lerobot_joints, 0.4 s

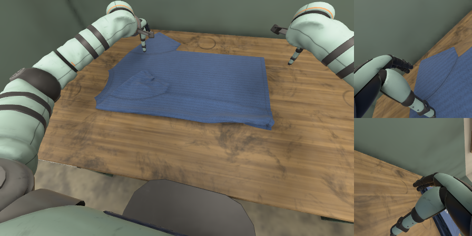R joints 74 44 -52 78 60 -116 123, 677 -276 139, 18 -19 -97, 68 -69 25, 81, tips 13 -11 103, 18 89 104, 3 90 105. L joints 60 52 -39 79 55 -71 65, 696 301 105, 21 3 -98, -97 -14 -21, 81, tips 13 11 103, 18 -89 104, 4 -89 106. Torso joints 210. Base. Head 14 52. Camera 151 19 513, 46 15 -88, 24 -97 -4
{"right_j1.pos": 73.5, "right_j2.pos": 44.3, "right_j3.pos": -52.1, "right_j4.pos": 78.5, "right_j5.pos": 60.3, "right_j6.pos": -115.7, "right_j7.pos": 123.4, "right_grip.pos": 100, "right_thumb_x.pos": 12.7, "right_thumb_y.pos": -10.7, "right_thumb_z.pos": 103.2, "right_index_x.pos": 18.0, "right_index_y.pos": 88.9, "right_index_z.pos": 103.8, "right_middle_x.pos": 3.0, "right_middle_y.pos": 90.1, "right_middle_z.pos": 105.1, "left_j1.pos": 60.4, "left_j2.pos": 51.6, "left_j3.pos": -39.1, "left_j4.pos": 78.9, "left_j5.pos": 54.6, "left_j6.pos": -70.7, "left_j7.pos": 65.1, "left_grip.pos": 100, "left_thumb_x.pos": 12.7, "left_thumb_y.pos": 10.7, "left_thumb_z.pos": 103.1, "left_index_x.pos": 18.2, "left_index_y.pos": -89.1, "left_index_z.pos": 104.2, "left_middle_x.pos": 3.8, "left_middle_y.pos": -89.1, "left_middle_z.pos": 105.5, "t1.pos": 209.7, "forward.pos": 0.0, "left.pos": 0.0, "turn_left.pos": 0.0, "pan.pos": 13.9, "tilt.pos": 52.0}

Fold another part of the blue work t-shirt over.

{"right_j1.pos": 72.5, "right_j2.pos": 42.8, "right_j3.pos": -46.1, "right_j4.pos": 76.3, "right_j5.pos": 75.1, "right_j6.pos": -128.2, "right_j7.pos": 140.4, "right_grip.pos": 100, "right_thumb_x.pos": 12.3, "right_thumb_y.pos": -10.2, "right_thumb_z.pos": 103.5, "right_index_x.pos": 18.0, "right_index_y.pos": 88.5, "right_index_z.pos": 104.3, "right_middle_x.pos": 3.0, "right_middle_y.pos": 90.1, "right_middle_z.pos": 105.1, "left_j1.pos": 60.5, "left_j2.pos": 51.7, "left_j3.pos": -39.0, "left_j4.pos": 79.0, "left_j5.pos": 54.7, "left_j6.pos": -70.8, "left_j7.pos": 65.1, "left_grip.pos": 100, "left_thumb_x.pos": 12.8, "left_thumb_y.pos": 10.7, "left_thumb_z.pos": 103.1, "left_index_x.pos": 18.1, "left_index_y.pos": -89.1, "left_index_z.pos": 104.2, "left_middle_x.pos": 3.8, "left_middle_y.pos": -89.3, "left_middle_z.pos": 105.5, "t1.pos": 208.7, "forward.pos": 0.2, "left.pos": 0.1, "turn_left.pos": 0.0, "pan.pos": 13.9, "tilt.pos": 52.0}
